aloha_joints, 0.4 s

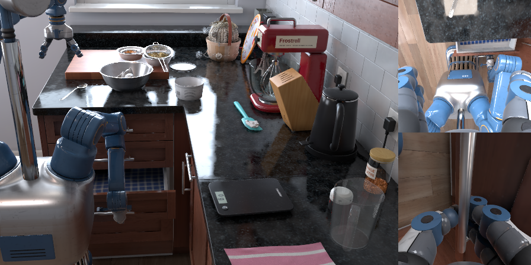R joints 17 102 -34 125 -14 -95 2, 248 -264 509, 66 0 -75, 75 0 66, 0, tips 0 -12 115, 15 5 118, -15 6 118. L joints -47 36 -15 60 -8 96 124, 445 -49 1152, 0 0 -100, 0 -100 0, 115, tips 0 72 116, 15 -71 117, -15 -71 117. Torso joints 82. Camera -1348 -396 1664, 89 -11 -44, -11 -99 3
[-0.814, 0.628, -0.260, 1.052, -0.139, 1.675, 2.156, 1.00, 0.000, 0.072, 0.116, 0.015, -0.071, 0.117, -0.015, -0.071, 0.117, 0.291, 1.785, -0.585, 2.176, -0.251, -1.650, 0.033, 0.00, 0.000, -0.012, 0.115, 0.015, 0.005, 0.118, -0.015, 0.006, 0.118, 0.082]

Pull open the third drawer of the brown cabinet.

[-0.813, 0.627, -0.260, 1.049, -0.139, 1.678, 2.155, 1.00, 0.000, 0.072, 0.116, 0.015, -0.071, 0.117, -0.015, -0.071, 0.117, 0.491, 1.800, -0.581, 2.236, -0.363, -1.726, -0.148, 0.00, 0.000, 0.004, 0.102, 0.015, -0.004, 0.112, -0.015, -0.006, 0.111, 0.081]
